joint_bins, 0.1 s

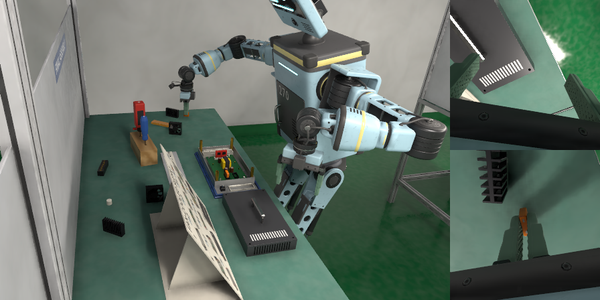R joints 91 76 -104 86 90 -65 -148, 403 -547 28, 0 1 -100, -38 -92 -1, 8. L joints 109 102 -96 133 89 -91 79, 262 451 184, 1 1 -100, -74 68 0, 110. Torso joints 500. Base. Camera 790 1318 806, -28 -84 -46, -96 29 6

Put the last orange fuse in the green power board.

130 129 130 138 125 124 142 0 128 128 128 128 128 128 128 255 128 128 128 128
